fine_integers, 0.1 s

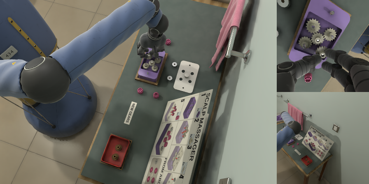R 641 293 93, -19 4 -98, -82 -55 13, 3, tips 0 -14 177, 15 14 179, -15 8 177. Camera 942 -239 1114, -23 30 -93, 87 48 -5
64085,29256,9323,27093,-14572,-2926,288,0,-1443,17702,1517,1386,17920,-1517,802,17681

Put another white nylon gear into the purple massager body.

64078,29248,9038,27112,-14597,-2927,0,0,-1001,17549,1517,550,17619,-1517,804,17608
